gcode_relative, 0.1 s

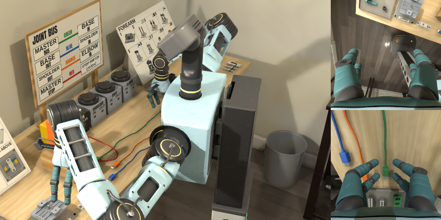R 280 -522 39, 1 3 -100, 94 -33 0, 28, tips 19 -22 131, 19 22 131, -19 22 131, -19 -22 131. L 303 329 312, 0 0 -100, 0 -100 0, 112, tips 19 66 131, 19 -66 131, -19 -66 131, -19 66 131. Base. Camera -185 1251 1221, 20 -81 -55, -97 -25 2

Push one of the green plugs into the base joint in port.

T1 G91 G1 X-0.2 Y-0.2 Z-5.0 A0.0 B0.0 C0.0 S28.3
